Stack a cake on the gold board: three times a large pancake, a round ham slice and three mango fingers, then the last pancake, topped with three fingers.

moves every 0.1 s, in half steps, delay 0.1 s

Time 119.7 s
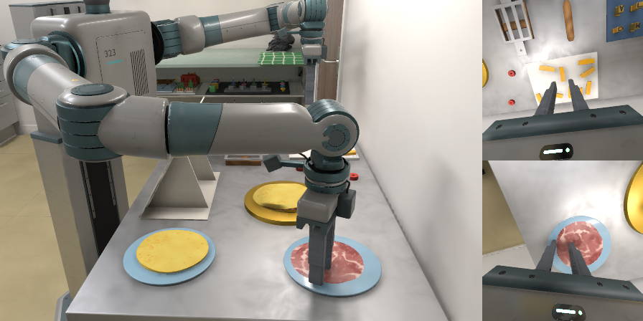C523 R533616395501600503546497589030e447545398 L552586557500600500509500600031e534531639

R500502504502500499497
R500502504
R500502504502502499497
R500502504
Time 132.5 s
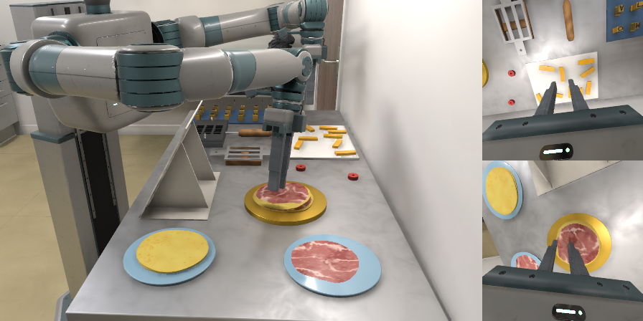C523 R518605454488597477545526585028e462532413 L552586557500600500509500600031e534531639

R492468486514500492500
R493474488511500495500
hold
hold
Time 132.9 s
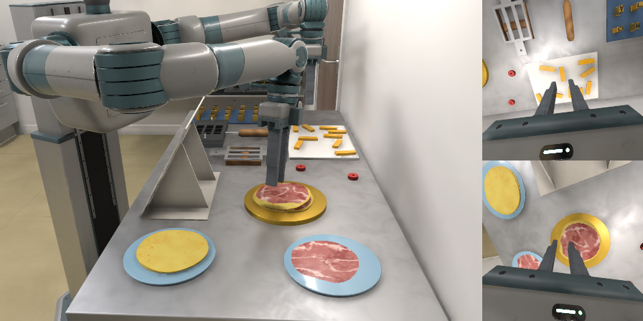C523 R518601452492598483546519587028e458531408 L552586557500600500509500600031e534531639

hold
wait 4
R497498497
hold
hold
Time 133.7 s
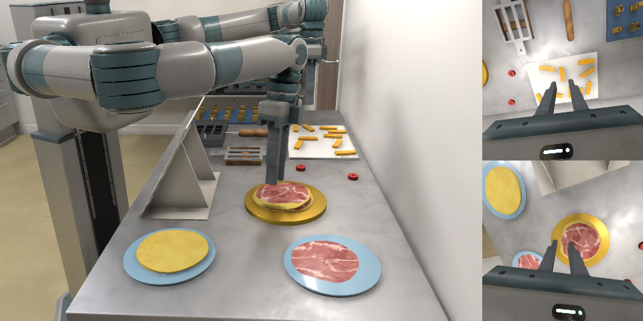C523 R517600452492598485546517587028e457531408 L552586557500600500509500600031e534531639

R492498490502500499508
R487498479
R477498462505500496500
R469496448505500496500
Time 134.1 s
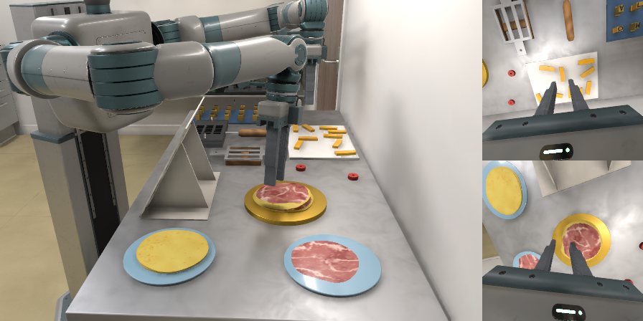C523 R517600451492599485546517587036e456531407 L552586557500600500509500600031e534531639

R460494430507500495500e434500445
R454494417509500496500
R449494404511500495500
R446494397511500495500
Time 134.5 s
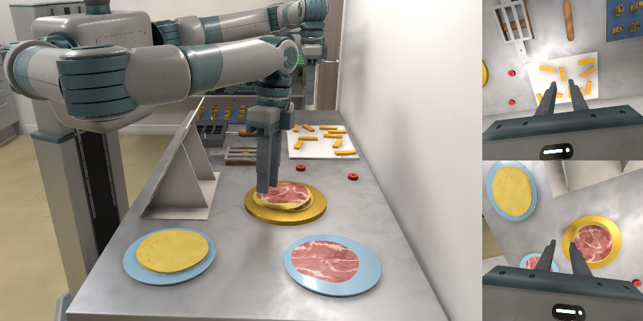C523 R512599441494599488546513588036e447531399 L552586557500600500509500600031e534531639

R442494392510500494500
R440494393510500494500
R436496395512500493500
R432498401513500495500
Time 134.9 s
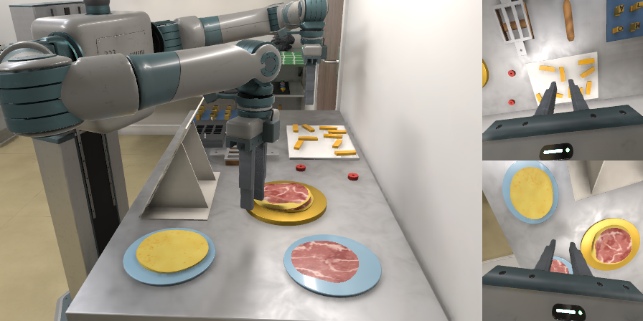C523 R504599425497600494547506588036e430533388 L552586557500600500509500600031e534531639

R423504409513500495500e383512458
R412510420511500495500 Le502496495
R400518433
R393522447506500498500
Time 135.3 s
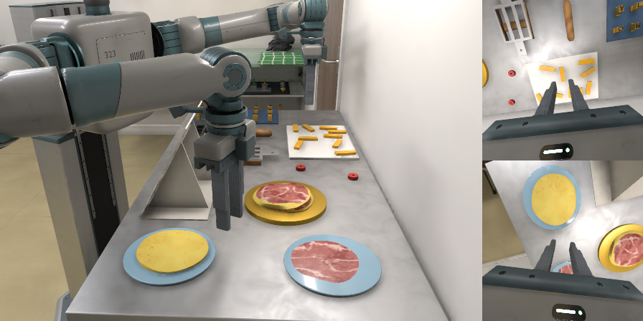C523 R491599408501600502547498588036e406535380 L552586556500600500509500600031e534531639

R388530465
R387532478
R390534492
R402532498500500500500
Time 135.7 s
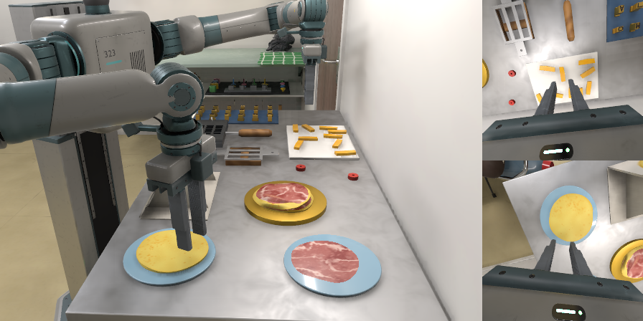C523 R476604403502600504547496588036e392538377 L552586556500600500509500600031e534531639

R423526502
R443518504
R465510504
hold
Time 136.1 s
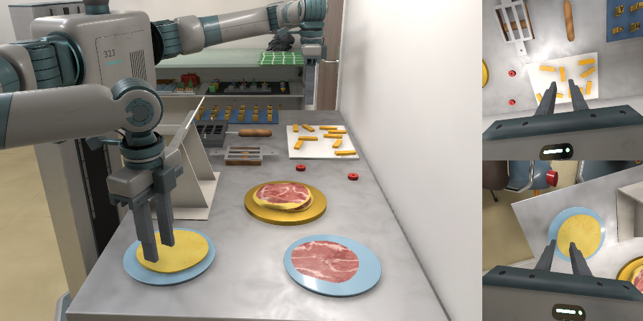C523 R462608402502600504546496588036e379540377 L552586556500600500509500600031e534531639

hold
hold
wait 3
R502498504
hold
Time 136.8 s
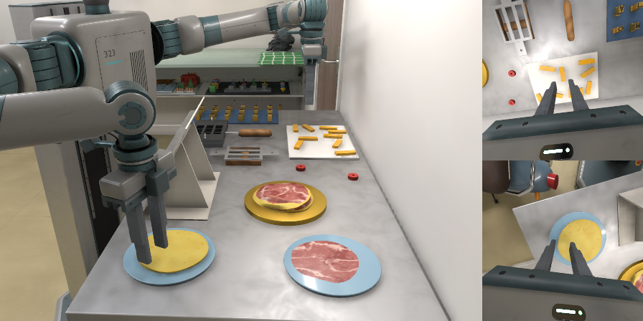C523 R460609403502600504547496588036e377540377 L552586556500600500509500600031e534531639

hold
hold
hold
L498514501
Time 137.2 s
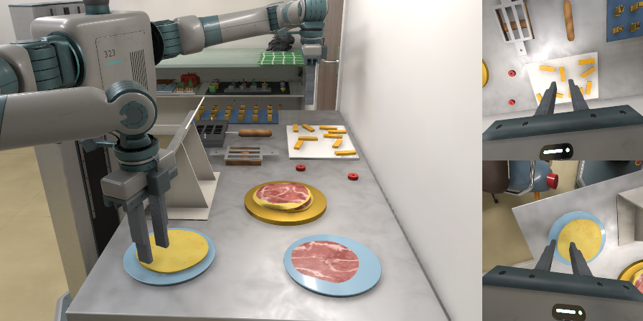C523 R461609403502600504547496588036e377540377 L552586556500600500509500600031e534531639

L498530501
L498556501
L501574502
L500586500
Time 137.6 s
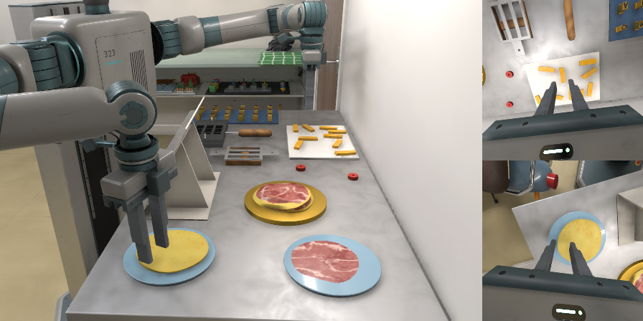C523 R460609403502600504547496588036e377540377 L552591556500600500509500600031e534532639

L501588502
L498582501500500500500
L498574501
L498562501
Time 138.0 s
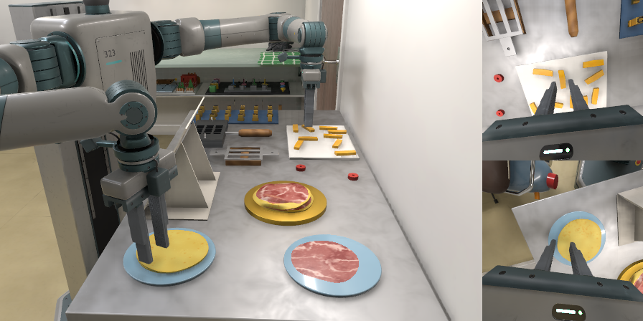C523 R461609403502600504547496588036e377540377 L552605556500600500509500600031e534539640

L498554501e502518499
L496542502
L498532501
L498522501
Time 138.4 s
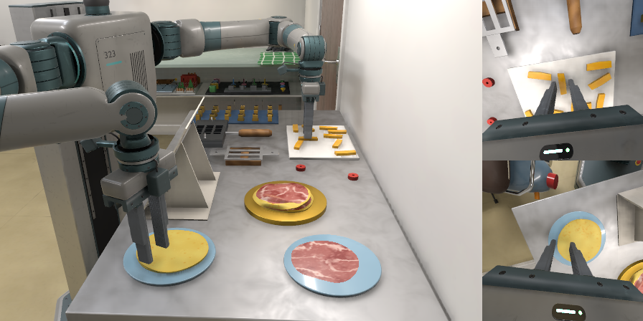C523 R461609403502600504547496588036e377541377 L552614556500600500509500600031e534542640

L498516501
hold
hold
hold
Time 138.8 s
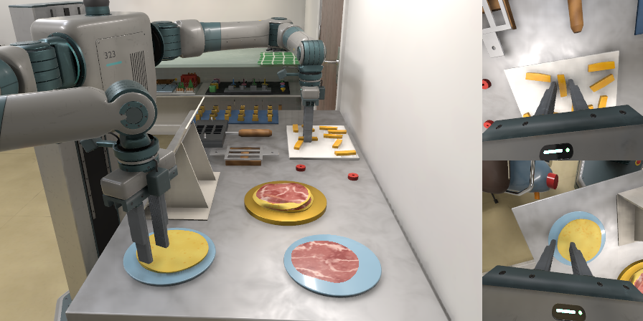C523 R461609403502600504547496588036e377541377 L552616556500600500509500600031e534543639

hold
L498498501500500500496
hold
L498498501500500500496
hold
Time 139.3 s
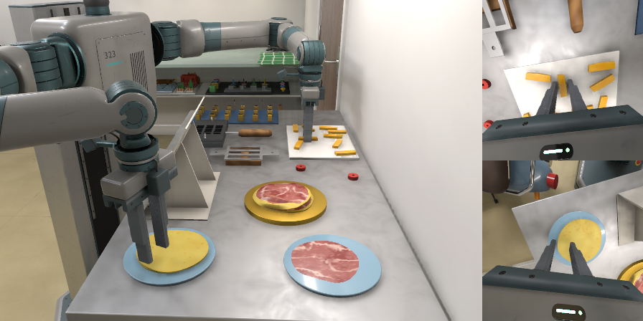C523 R461609403502600504547496588036e377541377 L552616556500600500509500600027e534543639

L499498503500500500496
hold
L499498503500500500496
hold
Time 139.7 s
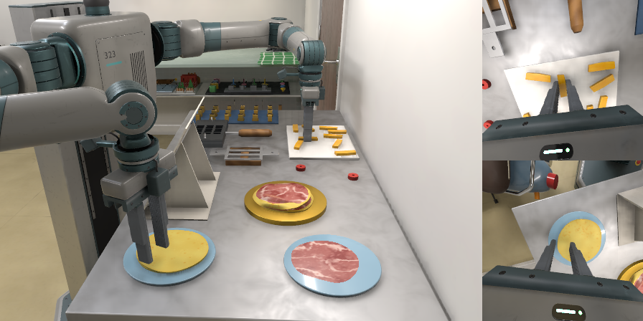C523 R461609403502600504547496588036e377541377 L552616556500600500509500600018e534543639

L498500501500500500496
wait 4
L498482501
L497462499
L497432497
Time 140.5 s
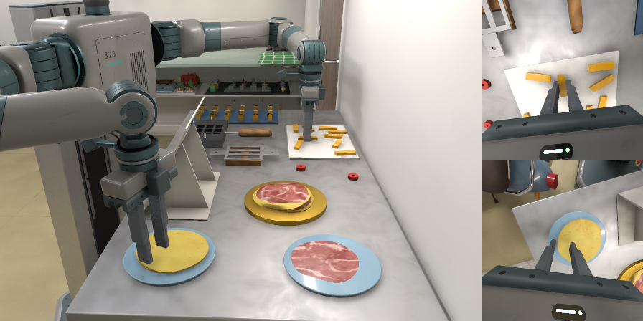C523 R461609403502600504547496588036e377541377 L552615556500600500509500600018e534543639

L493412488
L482416458500498500500
L471432421500496500500
L463460392e542472398
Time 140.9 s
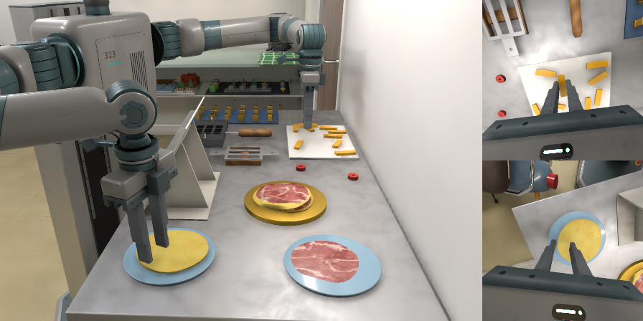C523 R460609403502600504547496588036e377541377 L551603553500600500509500600018e535539638

L459478376500494500500
L456488369500494500500
L455492367500494500500
L452494366497494499500
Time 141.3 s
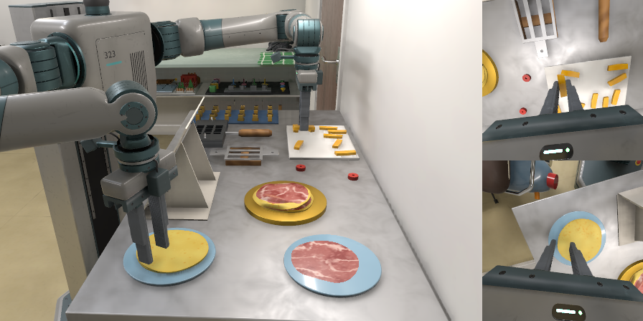C523 R461609403502600504547496588036e377541377 L544600531500600501505499600018e543535616

L452496366497494499500
L454498365497494499500
L457498366
L456498364498494501500e500494357
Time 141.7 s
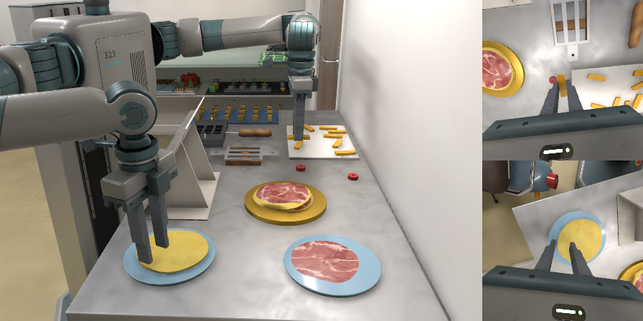C523 R460609403502600504547496588036e377541377 L538599512500600500502500600018e545535600

L455498367
L455496373497494499500
L457498382499494498500
L461496393
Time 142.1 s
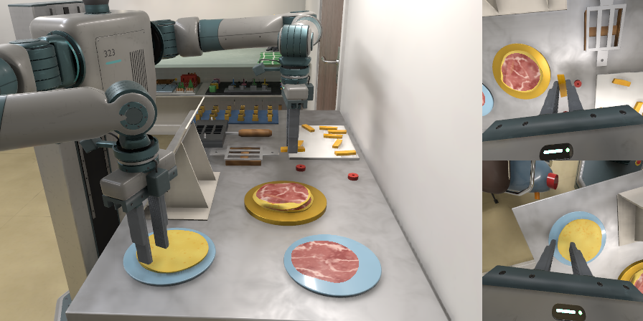C523 R460609403502600504547496588036e377540377 L531599491500600500499500600018e545534578

L465498402498496501500
L469506415497496499500
L475516430
L481530449
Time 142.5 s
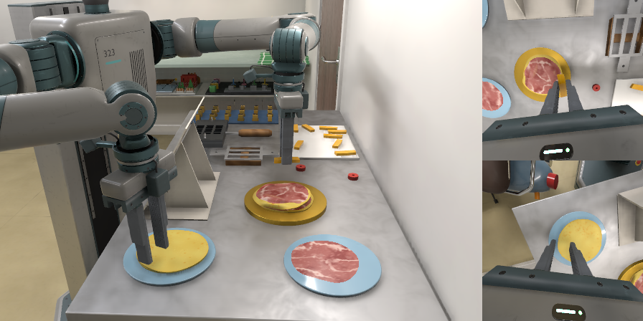C523 R460609403502600504547496588036e377540377 L526600476500600501497499600018e542534561

L488540466
L492544482
L496542491
L497536499
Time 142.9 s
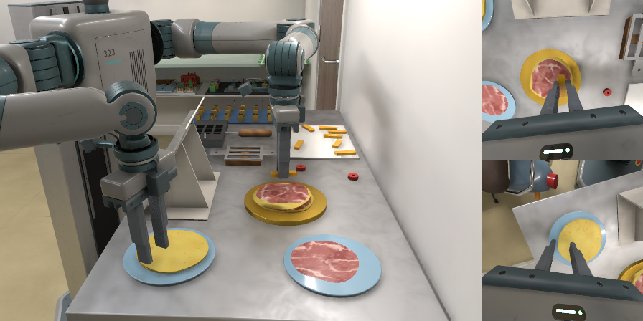C523 R460609403502600504547496588036e377540377 L524606470500600500496500600018e540537554

L500528500
L498520501
L498514501
hold
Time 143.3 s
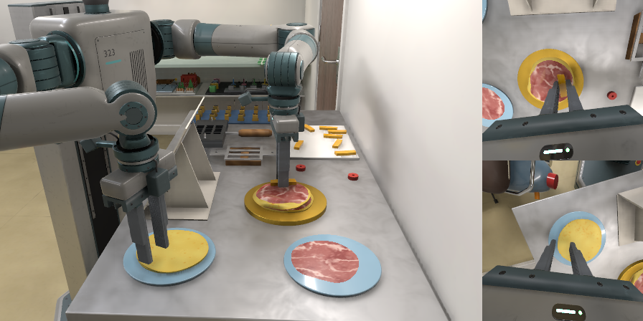C523 R460609403502600504546496588036e377540377 L524611469500600500496500600018e539540553

hold
hold
L500498504
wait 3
L499498503500498500514
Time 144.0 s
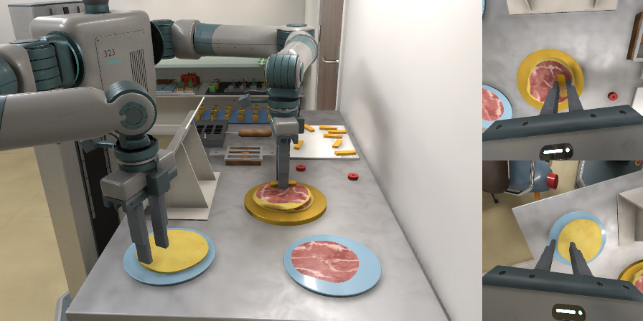C523 R460609403502600504547496588036e377540377 L524611469500600500496500600018e539541553

L499498503500498500512
hold
hold
hold
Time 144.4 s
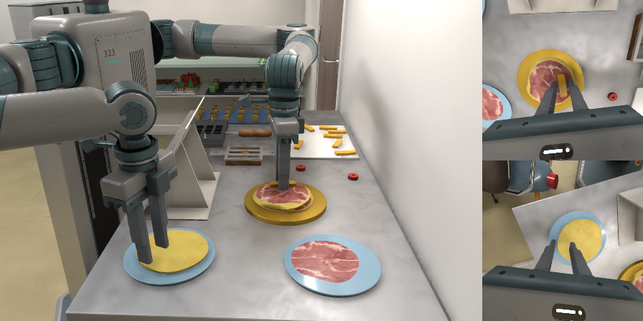C523 R460609403502600504547496588036e377540377 L524611469500600500496500600030e539541553

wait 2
L499490503
L499482503
L499470503
L499462503
L498462501
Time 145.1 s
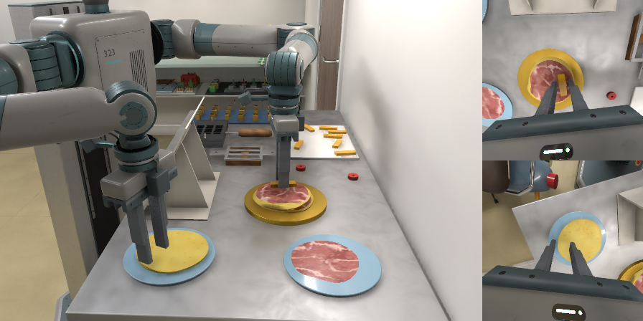C523 R460609403502600504547496588036e377540377 L524609469500600500496500600030e539540553

L498468501
L499478503
hold
hold
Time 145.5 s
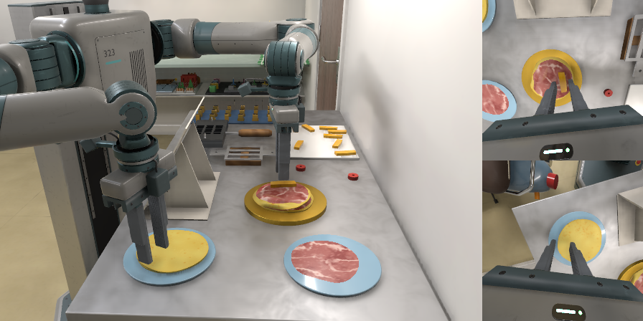C523 R460609403502600504547496588036e377540377 L524604469500600500496500600030e539537553

hold
hold
L503498516500494500500
L507498532500488500500
L512496554500478500500
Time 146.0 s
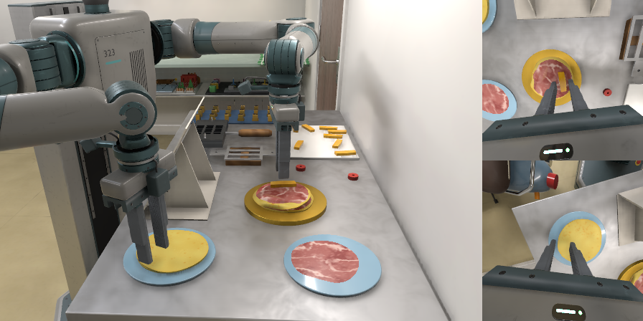C523 R460609403502600504547496588036e377540377 L524604470500600500495500600030e539536554

L518496573500470500500
L523496590500460500500
L526496602500456500500e522494595
L526494608501452502500
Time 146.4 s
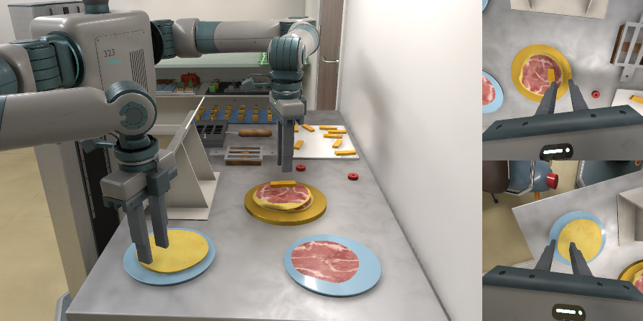C523 R460609403502600504546496588036e377540377 L527604481501600500478500597030e543536567

L527492610501450502500
L528492612501450502500
L528494612500450500500
L528494612500450500500
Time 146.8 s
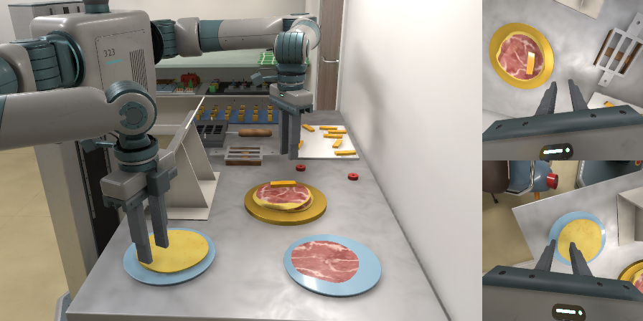C523 R460609403502600504547496588036e377540377 L531603496500600500456500590030e545535580

L528496612500450500500
L526496613500450500500
L526496613501450502500e489496609
L526496613501450502500
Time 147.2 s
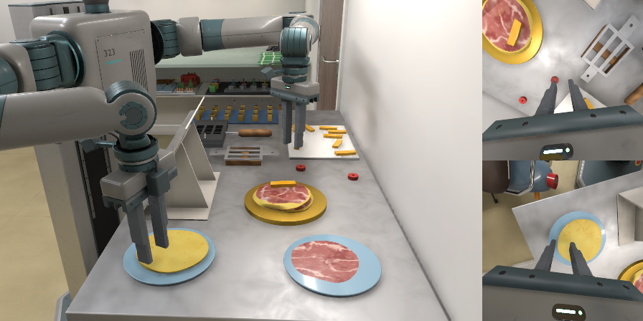C523 R460609403502600504547496588036e377540377 L536602515501600499431501572030e545535602

L526496613501452502500
L524496605500452500500
L521498595502454499500
L517504577502460499500
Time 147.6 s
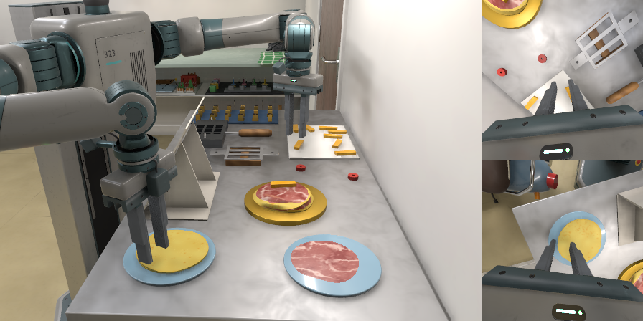C523 R460609403502600504547496588036e377541377 L539602530500600499416500554030e543535616

L513514562502468499500
L510532546500480500500
L508546536
L506554524
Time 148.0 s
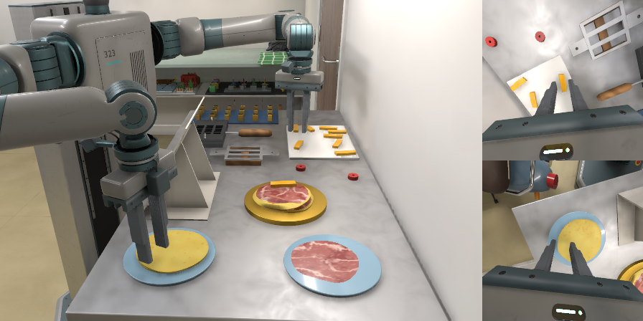C523 R460609403502600504547496588036e377541377 L542605541500600500407501536030e539538627

L501552513
L500546504e501518497
L499538503
L499526503500500500500
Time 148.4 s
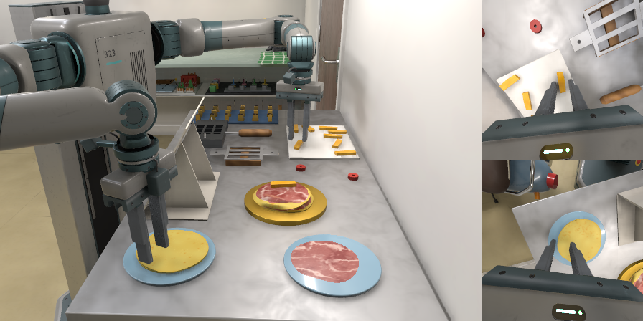C523 R461609403502600504547496588036e377540377 L543613544500600500406500535030e539541628

L499518503
L499510503
hold
hold
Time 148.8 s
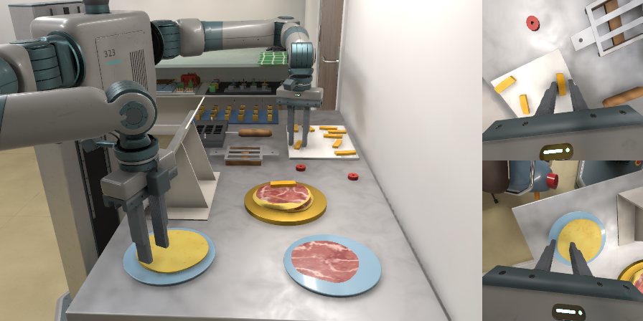C523 R461609403502600504546496588036e377540377 L543616544500600500406500535030e539542629

hold
L498498501500500500496
hold
L498498501500500500496
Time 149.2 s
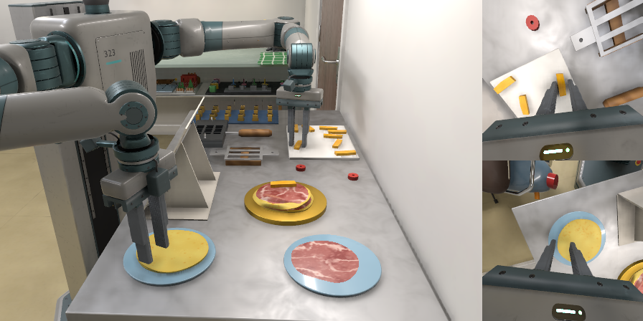C523 R460609403502600504547496588036e377540377 L543616544500600500406500535026e539542629

hold
L498498501500500500496
hold
L499498503500500500496
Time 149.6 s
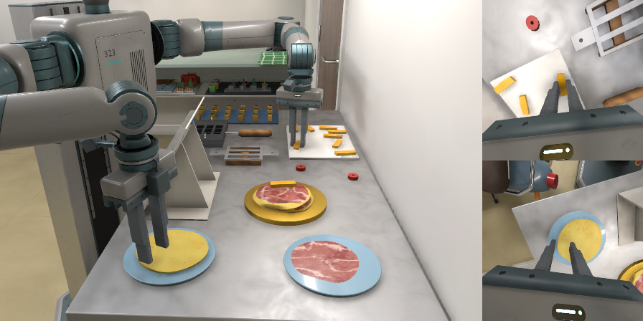C523 R460609403502600504547496588036e377540377 L543616544500600500406500535019e539542628

hold
L501498502500500500496
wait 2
L498500501
hold
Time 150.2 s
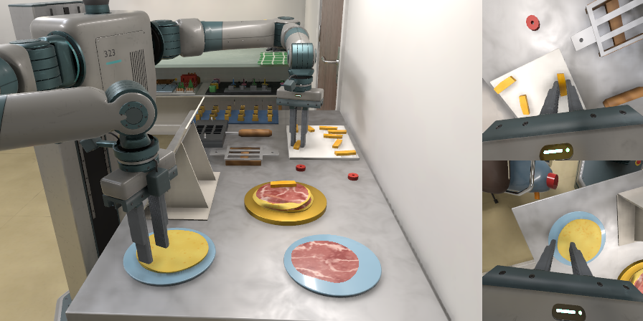C523 R460609403502600504547496588036e377540377 L543616544500600500406500535018e539542628

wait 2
L499482503
L498462501
L499432498
L496414491
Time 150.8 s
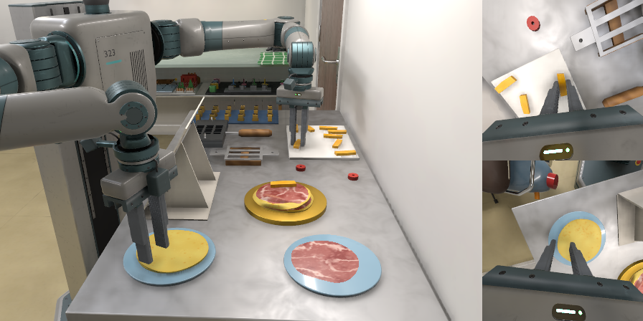C523 R461609403502600504547496588036e377540377 L543614544500600500406500535018e539541628

L491412463500502500500
L486424430e522458428
L483448399500504500500
L481472378500506500500
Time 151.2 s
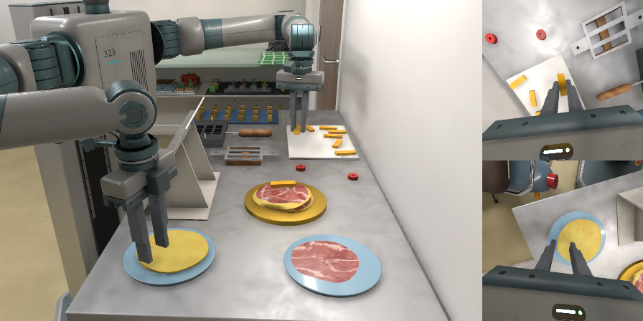C523 R460609403502600504547496588036e377540377 L542602539500600500407500536018e540536624

L480488370
L478496366499506498500
L478498366497506499500
L478498366497506499500e506496361
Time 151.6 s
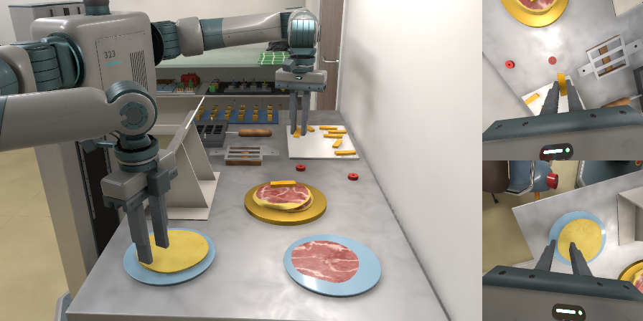C523 R461609403502600504547496588036e377541377 L540598519500600501408499538018e545533604

L480500365497506499500
L481500367499506498500
L479502368499506498500
L479500368497506499500
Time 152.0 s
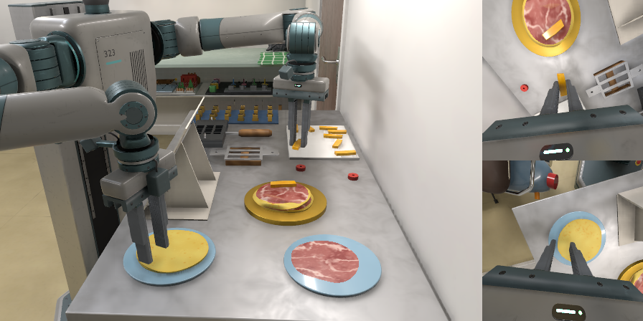C523 R460609403502600504547496588036e377540377 L536599498500600501409499541018e545532582

L479498372497506499500
L482498380
L483498392497504499500
L485502402497504499500
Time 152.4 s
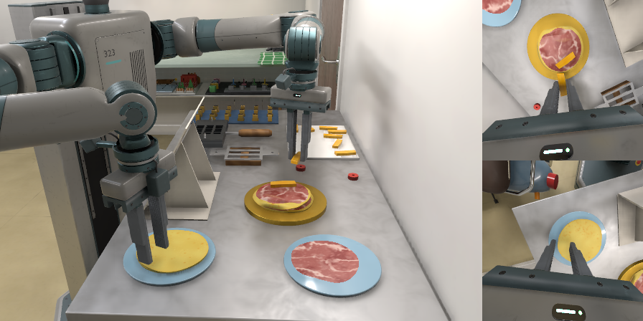C523 R460609403502600504547496588036e377540377 L533599477500600501410499544018e542532562

L487510417497504499500
L490522430
L492534449
L494542466
